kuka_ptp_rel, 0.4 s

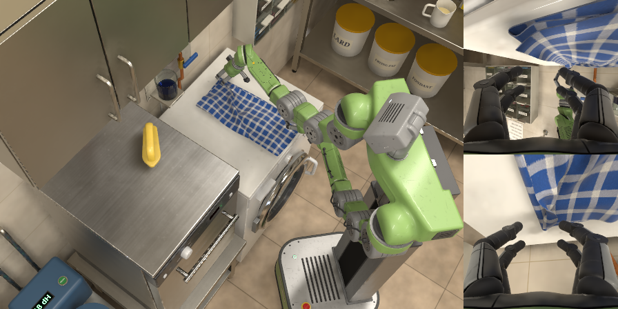R joints 64 41 19 38 159 87 54, 396 -807 907, 24 -33 -91, 81 59 0, 57, tips 18 -36 147, 18 37 146, -18 37 147, -18 -37 147. L joints -92 36 2 48 126 33 133, 144 -554 914, 32 -86 -40, 94 35 0, 58, tips 18 37 146, 18 -37 147, -18 -37 147, -18 37 147. Torso joints 732. Camera 664 680 2802, -10 -49 -87, -99 16 3

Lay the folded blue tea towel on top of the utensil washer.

R: PTP_REL {A1 -1.11, A2 0.18, A3 -3.52, A4 -0.98, A5 1.72, A6 -5.57, A7 2.94}
R: GRIP(57.8)
L: PTP_REL {A1 -0.27, A2 5.84, A3 -7.09, A4 -6.48, A5 -11.18, A6 -5.33, A7 15.48}
L: GRIP(58.0)
